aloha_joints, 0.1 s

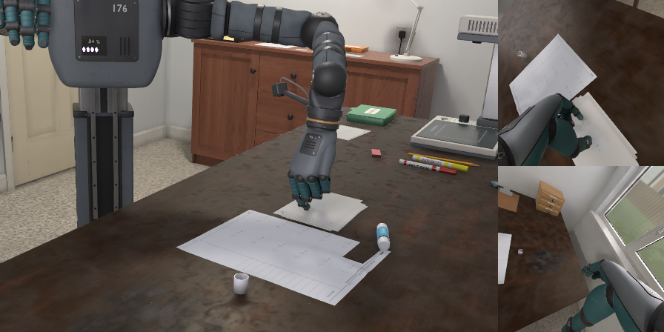R joints 127 38 -97 98 -91 82 -120, 486 -111 330, 0 0 -100, 100 0 0, 96, tips 15 -12 123, 21 106 124, 4 106 125, -13 107 122, -28 104 102. L joints 80 74 -94 95 90 -69 -32, 380 359 33, -29 39 -87, -53 69 49, 20, tips 15 -23 125, 15 -73 126, 6 -44 74, -10 -40 65, -21 -39 57. Torso joints 654. Camera 1354 -75 420, -91 28 -30, 28 96 6
[1.401, 1.286, -1.649, 1.664, 1.568, -1.212, -0.550, 0.21, 0.015, -0.023, 0.125, 0.015, -0.073, 0.126, 0.006, -0.044, 0.074, -0.010, -0.040, 0.065, -0.021, -0.039, 0.057, 2.210, 0.665, -1.699, 1.709, -1.595, 1.440, -2.095, 1.00, 0.015, -0.012, 0.123, 0.021, 0.106, 0.124, 0.004, 0.106, 0.125, -0.013, 0.107, 0.122, -0.028, 0.104, 0.102, 0.654]

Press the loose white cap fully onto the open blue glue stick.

[1.360, 1.385, -1.618, 1.684, 1.681, -1.084, -0.673, 0.22, 0.015, -0.022, 0.125, 0.015, -0.072, 0.126, 0.006, -0.044, 0.074, -0.010, -0.040, 0.066, -0.021, -0.039, 0.059, 2.210, 0.664, -1.699, 1.708, -1.596, 1.440, -2.096, 1.00, 0.015, -0.012, 0.123, 0.021, 0.106, 0.124, 0.004, 0.106, 0.125, -0.013, 0.107, 0.122, -0.028, 0.104, 0.102, 0.654]
